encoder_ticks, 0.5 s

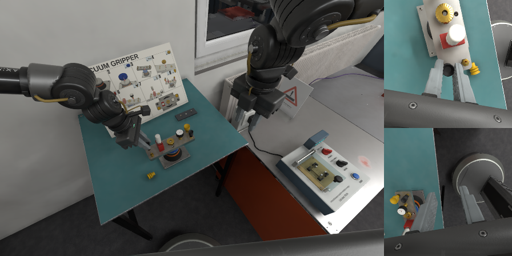R joints 125 28 -107 127 -71 24 63, 419 -182 271, 0 0 -100, -82 -57 0, 36. L joints 101 32 -116 116 -47 3 81, 473 127 117, 2 -37 -93, -100 1 -2, 16. Torso joints 752. Base. Camera 126 -6 622, 63 -5 -78, -9 -100 0
3466,2369,825,3497,1240,2317,2770,36,3201,2416,729,3364,1517,2077,2965,16,752,0,0,2048

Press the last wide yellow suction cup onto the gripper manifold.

3466,2369,826,3497,1240,2317,2771,36,3217,2426,734,3376,1508,2088,2971,30,752,0,0,2048
